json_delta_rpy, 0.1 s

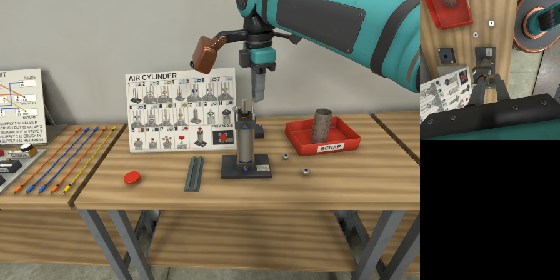R 548 113 279, 0 0 -100, -100 3 0, 22. Base. Camera -18 317 539, 83 -10 -56, -17 -98 -9

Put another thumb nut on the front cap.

{"arm": {"position": {"x": 0.9, "y": 0.3, "z": 0.7}, "grip": 0.00}}
